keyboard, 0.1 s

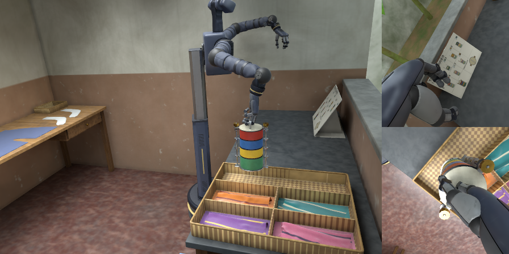R 189 467 1386, -83 51 23, 49 86 -14, 0, tips 64 95 80, 23 83 105, 5 84 111, -14 82 106, -23 37 54. L 661 283 2374, 0 100 0, -56 0 83, 46, tips 15 -16 124, 23 -77 126, 6 -77 125, -10 -40 66, -22 -39 59. Base. Camera 1630, -3 34 94, 100 8 0

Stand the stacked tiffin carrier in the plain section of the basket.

L> x1
